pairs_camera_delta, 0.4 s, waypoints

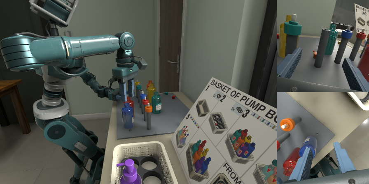R -43 16 628, 4 94 34, -48 31 -82, 42. L -55 23 966, 91 11 -41, -42 33 -85, 80. Base. Camera 1241, -4 -94 -34

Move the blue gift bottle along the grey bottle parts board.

R: position x=-7 y=-9 z=+50 rotation rx=-1.2 ry=-25.6 rz=-9.3 | L: position x=+0 y=+0 z=+0 rotation rx=-0.1 ry=+0.0 rz=-0.1
